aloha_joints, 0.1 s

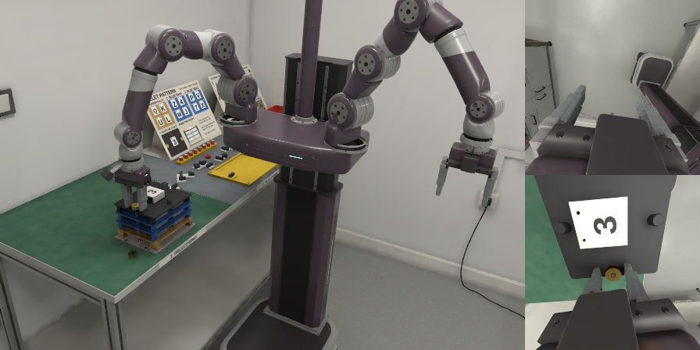R joints 23 31 38 89 1 22 150, 404 -332 145, 0 1 -100, -11 99 1, 41. L joints 72 24 -2 118 0 41 -72, 174 528 324, 0 0 -100, 0 -100 0, 94. Torso joints 847. Base. Camera 1266 546 817, -80 -42 -43, -48 88 4
[1.249, 0.418, -0.042, 2.055, 0.000, 0.711, -1.249, 1.00, 0.400, 0.547, 0.671, 1.553, 0.020, 0.378, 2.614, 0.44, 0.847, 0.000, 0.000, 0.000]

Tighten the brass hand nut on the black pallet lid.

[1.249, 0.418, -0.042, 2.055, 0.000, 0.711, -1.249, 1.00, 0.397, 0.548, 0.670, 1.553, 0.015, 0.380, 2.619, 0.44, 0.847, 0.000, 0.000, 0.000]
